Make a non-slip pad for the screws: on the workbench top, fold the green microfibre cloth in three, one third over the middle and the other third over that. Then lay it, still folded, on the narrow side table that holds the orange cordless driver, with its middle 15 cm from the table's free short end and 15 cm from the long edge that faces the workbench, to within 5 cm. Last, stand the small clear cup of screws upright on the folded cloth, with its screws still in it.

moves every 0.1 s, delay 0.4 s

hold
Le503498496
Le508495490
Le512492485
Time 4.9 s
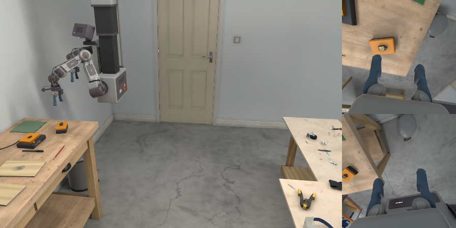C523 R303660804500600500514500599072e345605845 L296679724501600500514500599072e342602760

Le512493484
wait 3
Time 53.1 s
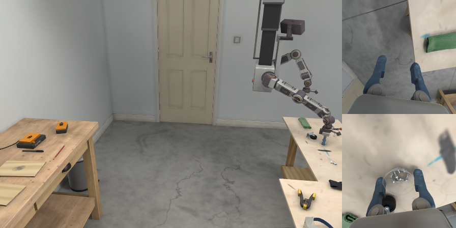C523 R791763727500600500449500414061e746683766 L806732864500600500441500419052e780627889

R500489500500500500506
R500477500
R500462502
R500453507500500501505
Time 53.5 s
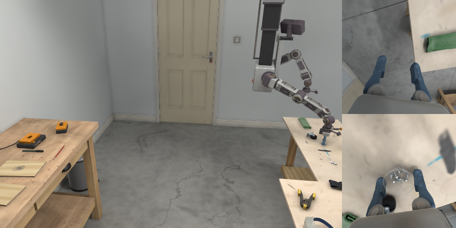C523 R791763727500600500449500414059e746683766 L806732864500600500441500419052e780627889

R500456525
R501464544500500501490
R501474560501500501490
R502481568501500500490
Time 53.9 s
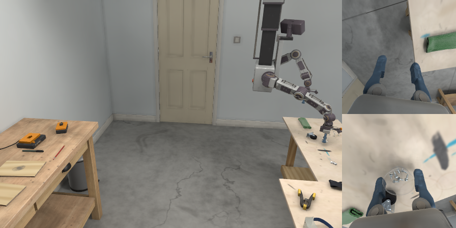C523 R791753727501600500449500414063e746670761 L806732864500600500441500419052e780627889

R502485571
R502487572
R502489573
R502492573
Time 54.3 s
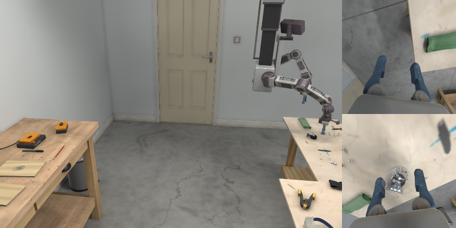C523 R791744743501600499449500414064e744655758 L806732864500600500441500419052e780627889

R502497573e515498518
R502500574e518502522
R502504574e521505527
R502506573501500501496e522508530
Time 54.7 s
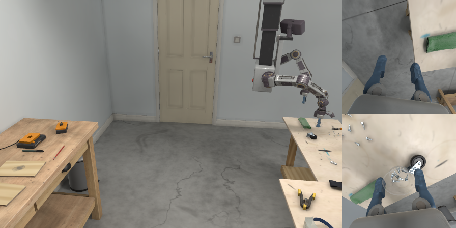C523 R792740766501600500449500414062e745649760 L806732864500600500441500419052e780627889

R502507573
R502508571
R502507565
R502506555
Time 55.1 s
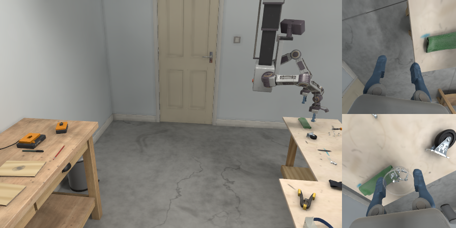C523 R792741789500600499449500414059e751650768 L806732864500600500441500419052e780627889

R501504536
R500502519
hold
hold
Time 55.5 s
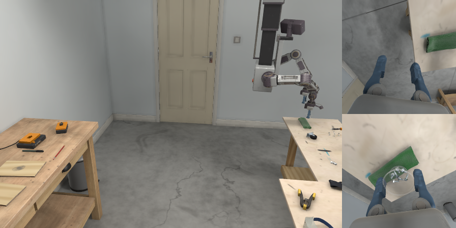C523 R793743810500600500449500414060e757653781 L806732864500600500441500419052e780627889

hold
hold
R500512500
R499525501
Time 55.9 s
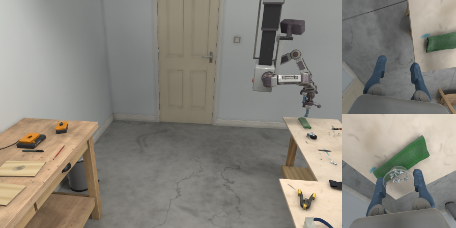C523 R792744815500600500449500414060e759654784 L806732864500600500441500419052e780627889

R498535501
R498537501
R499532500
R500524500
R500515500
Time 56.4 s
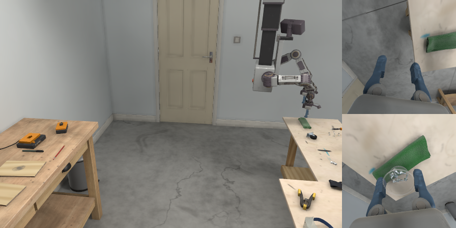C523 R792748815499600500449500414060e759658785 L806732864500600500441500419052e780627889

R500508500
hold
hold
hold
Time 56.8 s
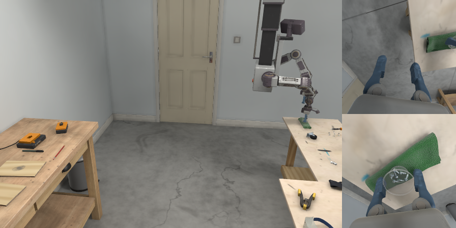C523 R792758815500600500449500414060e760664787 L806732864500600500441500419052e780627889

R500500500500500500512
hold
hold
hold
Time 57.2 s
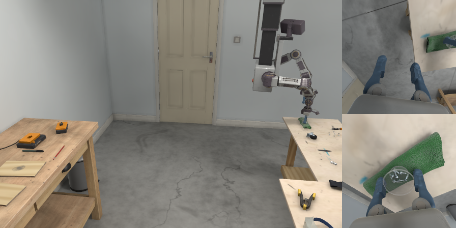C523 R792759815500600500449500414060e760664787 L806732864500600500441500419052e780627889

R500499500
R500490500
R500479500
R500467500
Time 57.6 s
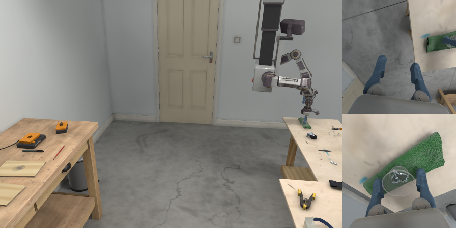C523 R792759815500600500449500414072e760665787 L806732864500600500441500419052e780627889

R500458500
R500450500
R500444500e492465489
R500445500
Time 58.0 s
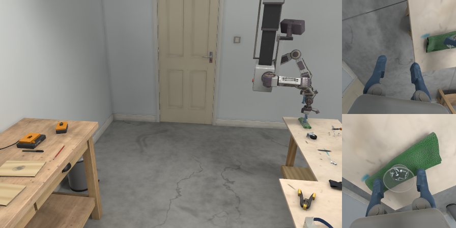C523 R792754815500600500449500414072e760661786 L806732864500600500441500419052e780627889

R500451500
R500467500
hold
hold
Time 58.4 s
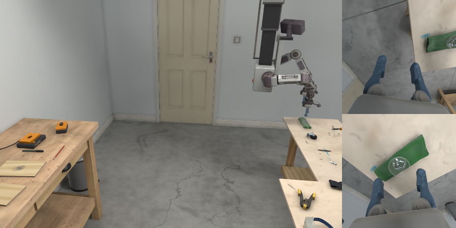C523 R792737815501600500449501414072e758650782 L806732864500600500441500419052e780627889

hold
hold
hold
hold
